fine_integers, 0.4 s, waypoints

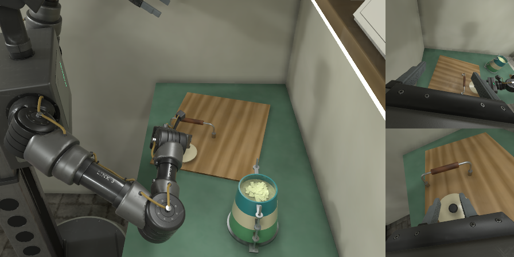R 494 -44 81, 43 66 -62, 84 -55 0, 46. L 509 292 437, 76 -40 -51, -46 -89 1, 110. Base. Camera 280 -1035 947, 19 75 -63, 97 -26 -1
49421,-4432,8145,-22003,-11916,-10693,4550,50901,29228,43650,24637,-5989,14069,11000,0,0,0

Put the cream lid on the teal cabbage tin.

49523,-4419,4003,-21926,-11996,-10664,4550,50902,29231,43642,24634,-5986,14069,11000,12,0,0
